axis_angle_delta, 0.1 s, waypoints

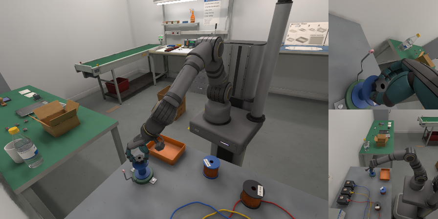R 555 -30 91, -1 1 -100, 63 -78 -1, 28, tips 15 19 104, 20 58 105, 4 60 104. Base. Camera 758 351 539, -58 -64 -51, -70 71 -8

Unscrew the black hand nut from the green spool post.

position: -0.1 0.0 0.1; rotation: 0.00 0.00 1.00 36.0; gripper: 1.4; thumb: -0.1 2.3 -0.7; index: -0.1 -0.8 -0.2; middle: 0.0 -0.9 -0.3
base: 0.1 -0.1 0.0
